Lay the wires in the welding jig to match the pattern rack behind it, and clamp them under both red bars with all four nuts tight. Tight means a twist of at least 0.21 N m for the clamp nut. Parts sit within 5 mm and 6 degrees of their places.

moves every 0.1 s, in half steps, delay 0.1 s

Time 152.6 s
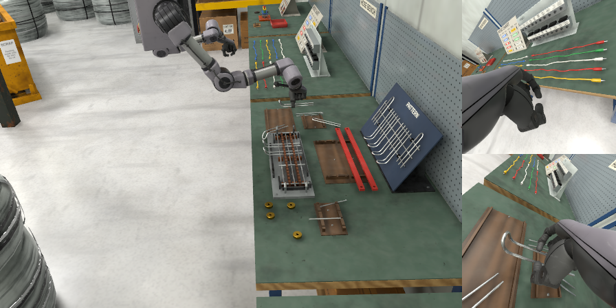C531 R567713703501600500537500593012t515527609i522561610m505545563r488543556l472540552e481660672 L487690846500600500428500430002t515466608i522441609m505457574r489460566l473462560e390659815

hold
hold
hold
R494500479
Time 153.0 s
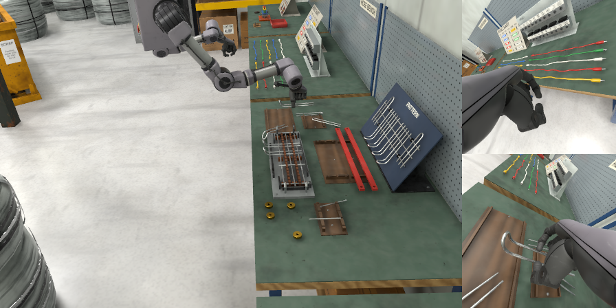C531 R567713703501600500537500593012t515527609i522561610m505545563r488543556l472540552e481660672 L487690846500600500428500430002t515466608i522441609m505457574r489460566l473462560e390659815

R488500454500498500500
R479500424500496500500
R474500407500494500500
R467500388500494500500
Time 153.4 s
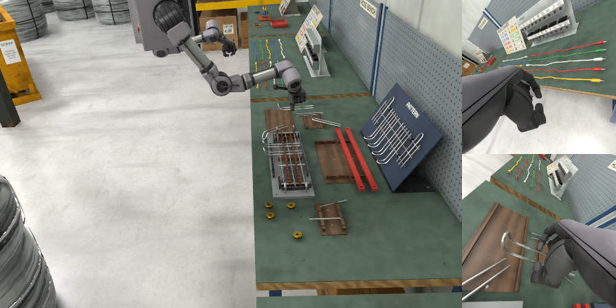C531 R563713689501600499534500594012t515527609i522561610m505545563r488543556l472540552e477663661 L487690846500600500428500430002t515466608i522441609m505457574r489460566l473462560e390659815

R466500381501494501500t502512495r500500499l500500499
R465500374501494501500
R465500374500494500500
R466500378500494500500
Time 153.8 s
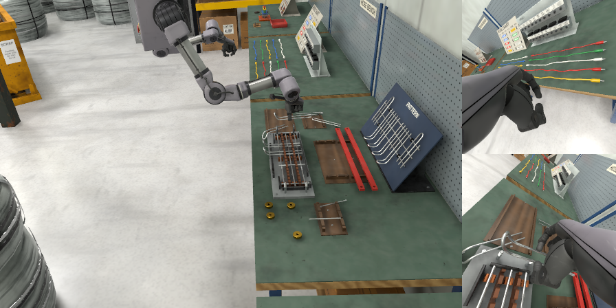C531 R556712663501600500530500595012t515527609i522561610m505545563r488543556l472540551e471662637 L487690845500600500428500431002t515466608i522441609m505457574r489460566l473462560e390659815

R466500378501494501500
R465500374500494503500
R464500373500494503500
R465500377500494500500
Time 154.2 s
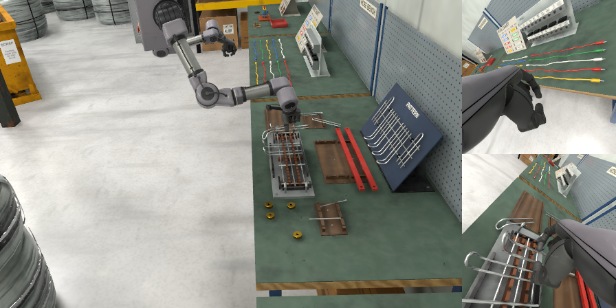C531 R549712636500600500526500597012t515527609i522561610m505545563r488543556l472540551e466654616 L487690845500600500428500430002t515466608i522441609m505457574r489460566l473462560e390659815

R465502377500494500500
R466504381500494500500
R469510387
R478534417499496501500
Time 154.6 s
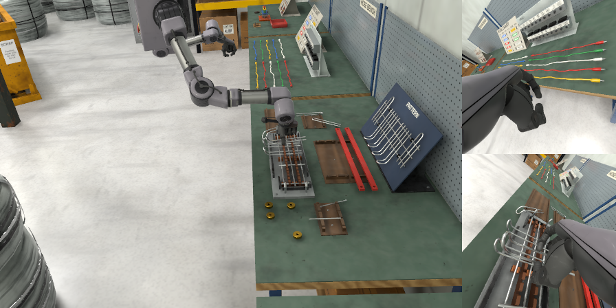C531 R542713611501600500522500598012t515527609i522561610m505545563r488543556l472540551e464643603 L487690845500600500428500430002t515466608i522441609m505457574r489460566l473462560e390659815

R488558454
R495564486
R499554499
R500532500
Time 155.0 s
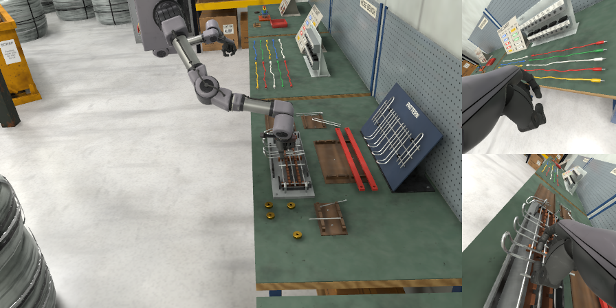C531 R540725604500600500521500598012t515527609i522561610m505545563r488543556l472540551e471646609 L487690846500600500428500430002t515466608i522441609m505457574r489460566l473462560e390659815

hold
R501500501500500500500
hold
hold
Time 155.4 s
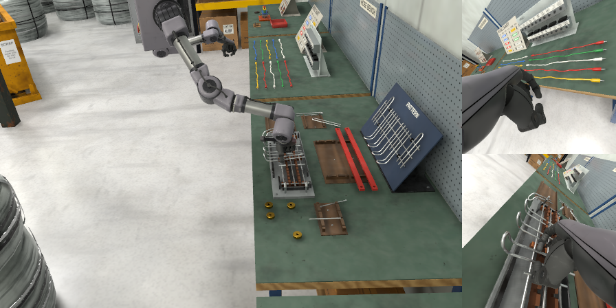C531 R540727605500600500521500598012t515527609i522561610m505545563r488543556l472540551e472646610 L487690845500600500428500430002t515466608i522441609m505457574r489460566l473462560e390659815

R500500500
hold
R500502500500500503500
R500504503498502507500
R501506504495504510500
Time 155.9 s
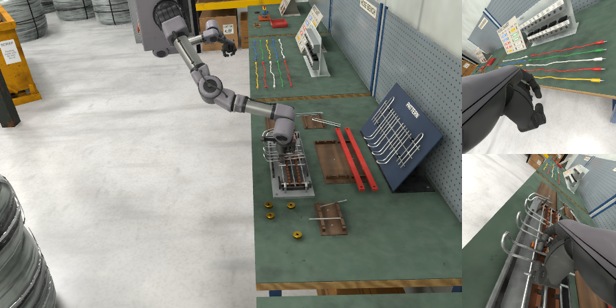C531 R540727605498600499521501598012t515527609i522561610m505545563r488543556l472540551e473646611 L487690846500600500428500430002t515466608i522441609m505457574r489460566l473462560e390659815

R500508503495504513500
R501510501497502511500
R501510501
R500510500
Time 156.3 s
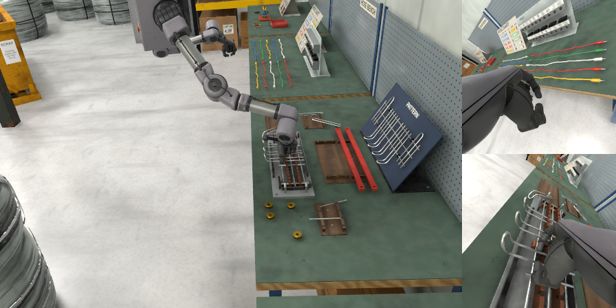C531 R540729605491600497523505597012t515527609i522561610m505545563r488543556l472540551e478646615 L487690846500600500428500430002t515466608i522441609m505457574r489460566l473462560e390659815

R499510499499500501500t503512494i499490496
hold
R500502500t502508496i499493497
Rt500502500i500497499
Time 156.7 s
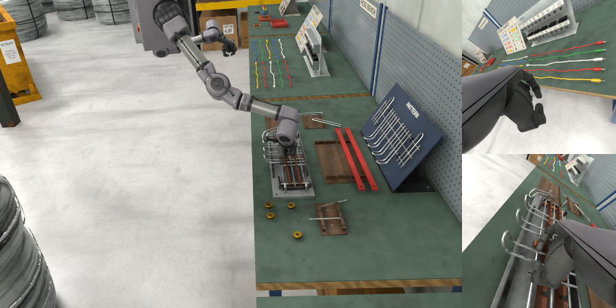C531 R540731605490599497523505597012t515527608i522562611m505545563r488543556l472540551e480646617 L487690846500600500428500430002t515466608i522441609m505457574r489460566l473462560e390659815

Rt499499500i500500499
hold
Rt500498500i500501499
Ri500502500
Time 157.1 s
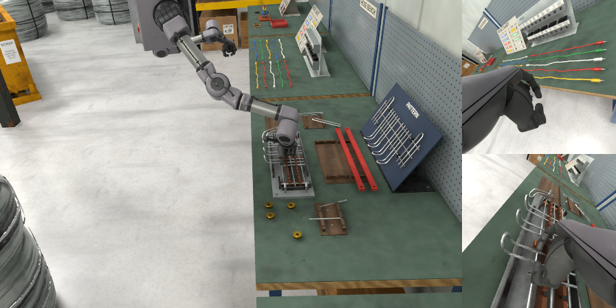C531 R540731605490599497523505597013t514526608i522563610m505545563r488543556l472540551e479646617 L487690846500600500428500430002t515466608i522441609m505457574r489460566l473462560e390659815

Rt500496500i500504500
Ri501507500m500499504r500499503l500499503
Rt501499500i501505500m500498507r500498506l501498505
Rm500498508r500497507l501498506
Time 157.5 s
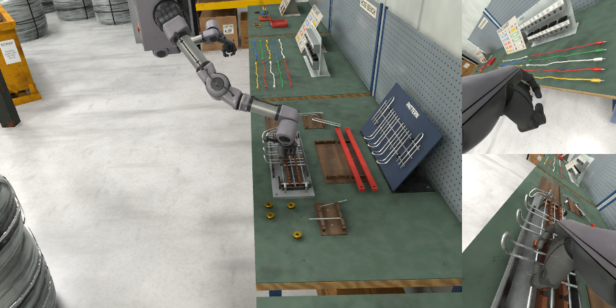C531 R540731605490599497523505597019t514522608i523569610m505544567r488541558l473539553e479646617 L487690846500600500428500430002t515466608i522441609m505457574r489460566l473462560e390659815

Rm500500506r500498506l500499505
Rm500500504r500500505l500500504
Rt500501500
Rm500500502
